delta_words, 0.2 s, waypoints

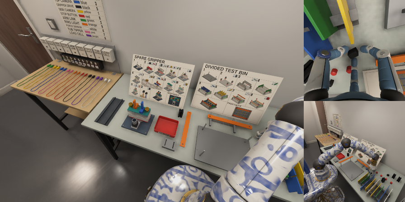R 640 656 308, 1 100 0, -43 1 90, 34, tips 0 -25 146, 22 13 146, -22 12 146. Base. Camera 1477, 0 75 67, 100 0 0

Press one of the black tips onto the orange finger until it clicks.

R right 0 close 16t500510501i494496501m507497501 B500500500
